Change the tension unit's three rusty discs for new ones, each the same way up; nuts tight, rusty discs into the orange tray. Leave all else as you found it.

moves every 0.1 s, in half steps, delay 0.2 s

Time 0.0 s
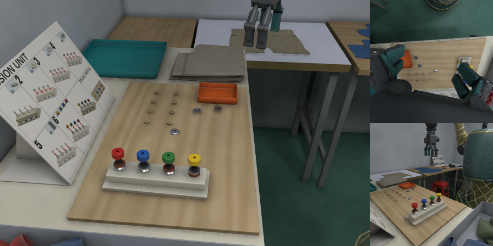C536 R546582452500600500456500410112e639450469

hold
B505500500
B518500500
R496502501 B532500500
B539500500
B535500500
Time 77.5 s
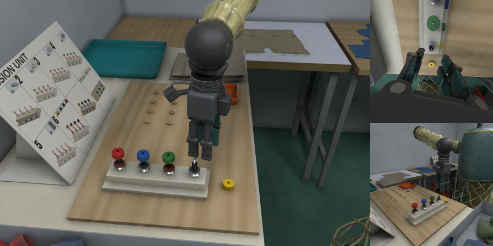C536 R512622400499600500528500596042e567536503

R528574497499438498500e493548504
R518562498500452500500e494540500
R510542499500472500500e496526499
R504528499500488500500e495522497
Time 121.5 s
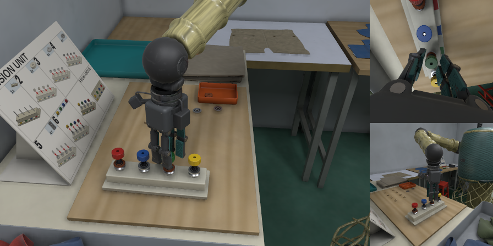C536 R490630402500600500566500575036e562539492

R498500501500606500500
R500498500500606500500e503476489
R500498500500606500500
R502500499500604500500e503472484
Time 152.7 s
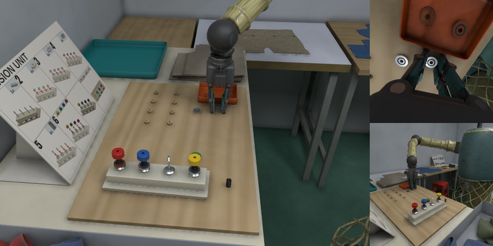C536 R525650484500600500600500493023e607546559

R499486498
R499470498
R501456497e509478503
R501450496500498500500e509480503
R492450484500490500500e498478494
R484458463500480500500e479482480
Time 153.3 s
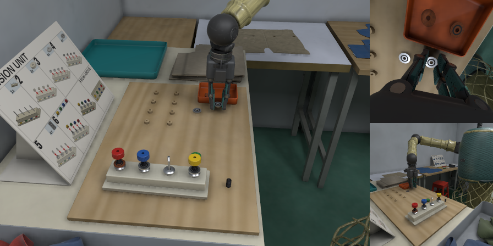C536 R525644484500600500600500493023e608543559

R471468432502470499500e453488461
R460476410500464500500e435494443
R456482399500460500500e431498436
R458482398500460500500e431500432
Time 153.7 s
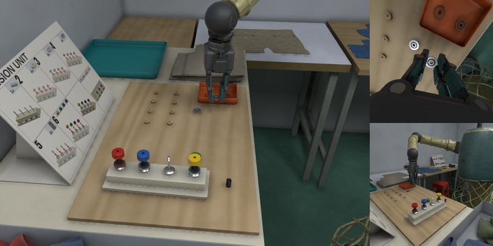C536 R522635476500600500600500507023e603539555

R458484398500460500500e432502428
R457484394498460501500e435502424
R456484392499460503500e439502423
R455482397501462502500e443506422
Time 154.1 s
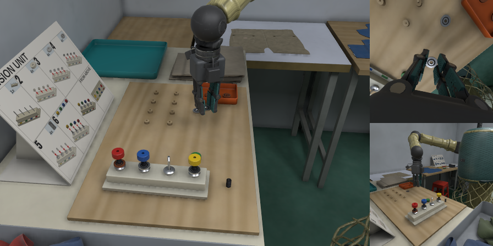C536 R512631454501600500593499536023e588539540

R456480399501462502500e447506421
R456480399498460501500e450508419
R457482402498460501500e454508418
R462488409501462502500e459510421
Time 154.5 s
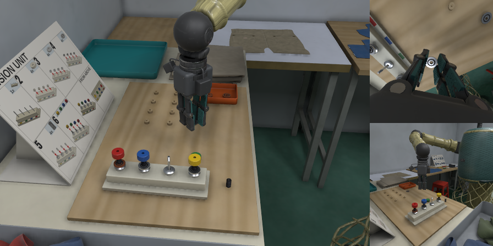C536 R503628431500600501579499562023e575540522

R466490423501462502500e466510429
R470492434499462503500e475510443
R476498447499466503500e481512454
R482502458500474500500e485512461
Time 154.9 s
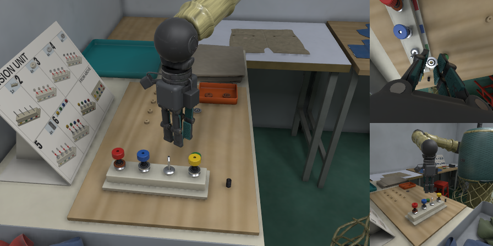C536 R494625412501600501557499582023e566542505

R489508472500486500500
R493510485500494500500
R498510494
R500508500
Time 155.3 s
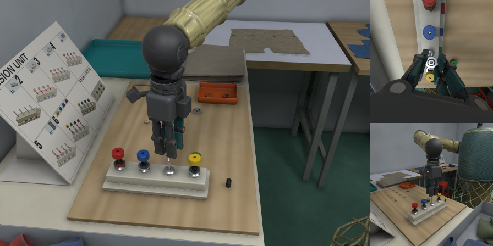C536 R490625402500600500540500592023e562544496

hold
hold
hold
hold
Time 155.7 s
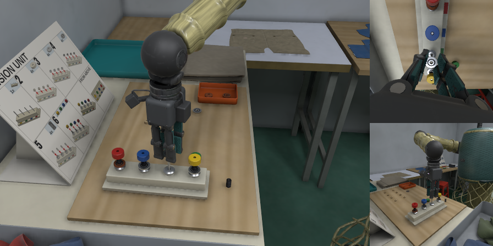C536 R490627402500600500539500592023e562545495

hold
R501500502
hold
hold
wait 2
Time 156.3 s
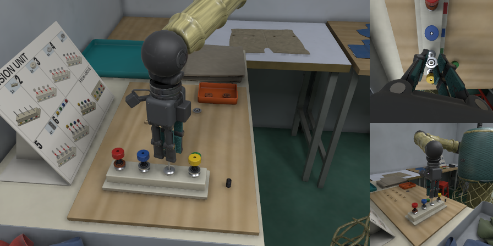C536 R490627402500600500539500592023e562545495

R501502502
R501504502
R500508500
R500510500
R500512500
R500508500
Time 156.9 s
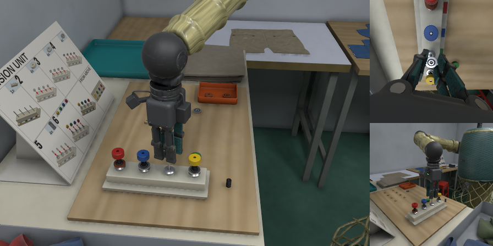C536 R490628402500600500539500592023e562545495

hold
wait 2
R502510499
R502522499
R500532500
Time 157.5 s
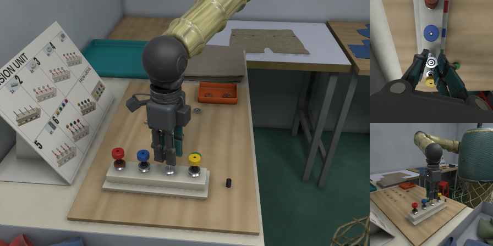C536 R490629402500600500539500592023e562546495

R501532502e499522503
R500526500
R500518500
hold
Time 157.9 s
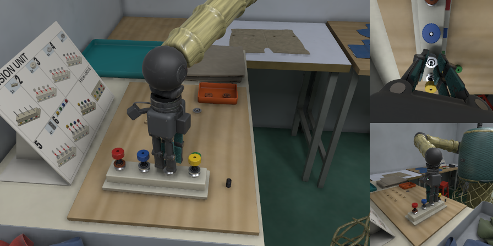C536 R490635402500600500539500592023e561549495

R500500500501500502515
R500498500501500502514
hold
hold
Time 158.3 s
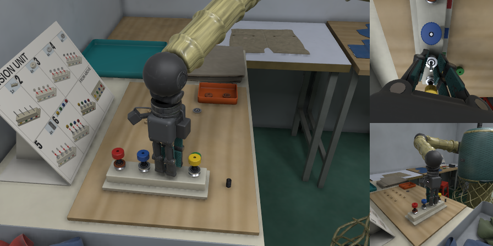C536 R490638402500600500539500592023e561551494

hold
hold
hold
hold
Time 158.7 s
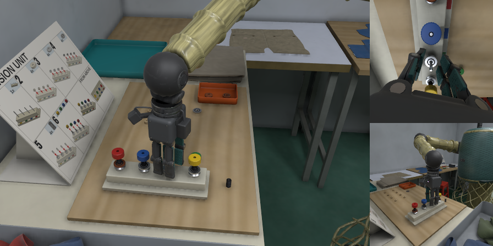C536 R490638402500600500539500592037e561550495

R502478499
R502454499
R502438499e506470506
R504436499500500500493e507472508
R519446500e508470512
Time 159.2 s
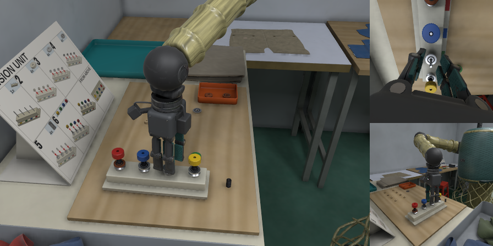C536 R490633402500600500539500592037e562547495

R539462498e511474520
R570482494e517474532
R597494493499500498500e519476538
R608508494e519482540
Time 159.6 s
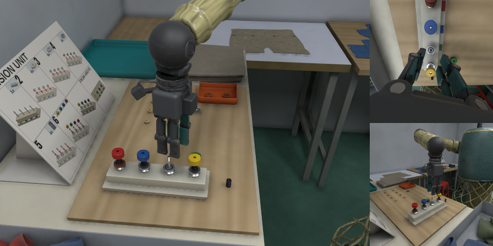C536 R494622402499600500539500592037e564541498

R605520493e515492533
R588546492e507510521
R568570495e500526513
R541574497e495534504
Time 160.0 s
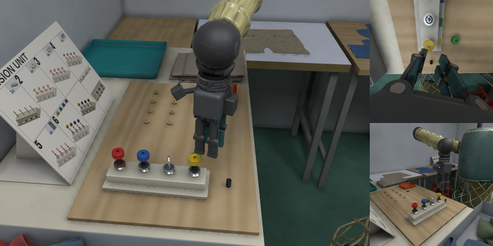C536 R516623401499600500539500592030e568537506

R522564497e493534498
R510546497e492530496
R502530499
R500514500
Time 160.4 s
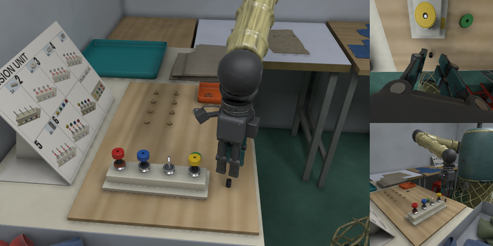C536 R526637400500600500539500592030e567543507

hold
hold
R497508499
R494520500
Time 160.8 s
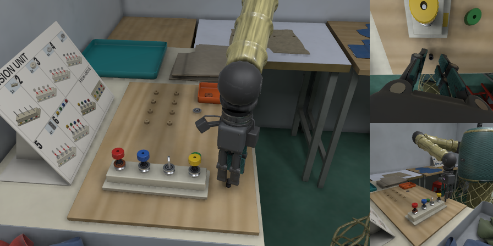C536 R526641400500600500539500592030e566545506

R496528499
R497528499e497520497
R499520498
R500512500
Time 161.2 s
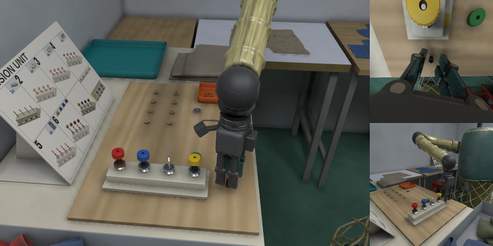C536 R525645400500600500539500592030e566547506

R500506500
hold
hold
R500500500500500500477
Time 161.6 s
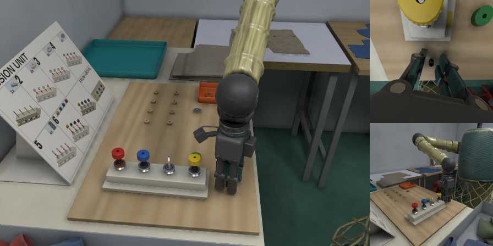C536 R525648400500600500539500592030e565549505

hold
hold
hold
hold
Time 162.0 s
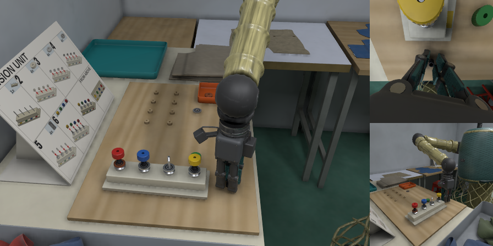C536 R525648400500600500539500592007e565549505

hold
R500490500
R500480500
R502470499
R500464500e503486503
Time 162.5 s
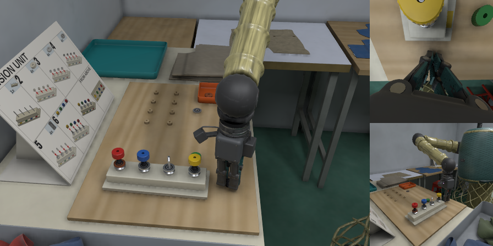C536 R525648400500600500539500592005e565549505

R498454501e506478506
R496442501e508468506
R485420501e508462504
R467408502e509456503
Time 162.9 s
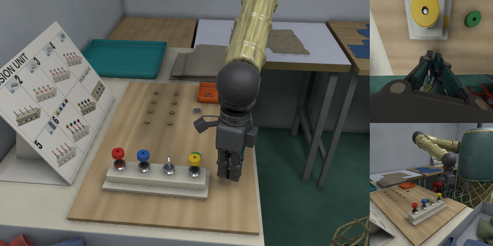C536 R525640400500600500539500592005e566545506

R441422505e504466492
R418446506e496486480
R407472505e486506471
R406496503e482518466
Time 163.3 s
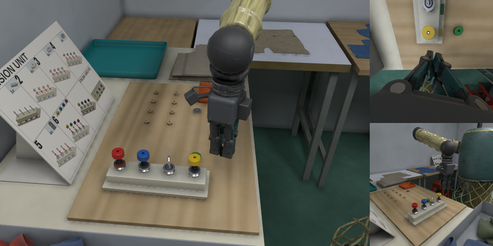C536 R518622400500600500539500592005e568536506

R417506504e483522468
R429512507
R447518505
R465524501
